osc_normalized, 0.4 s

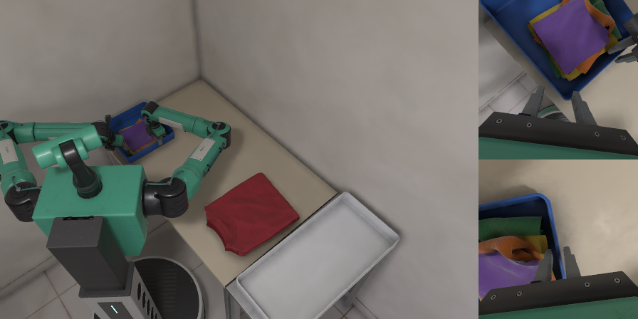R 626 -100 45, 0 0 -100, -79 -61 0, 20. L 542 64 105, 35 -14 -93, -22 -97 6, 50. Base. Camera -671 -460 1543, 61 -2 -79, -3 -100 0

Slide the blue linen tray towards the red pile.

[0.001, 0.002, -0.010, 0.000, 0.000, 0.000, 0.57, 0.000, 0.000, 0.000, 0.000, 0.000, 0.000, 0.10, 0.000, 0.000, 0.000]
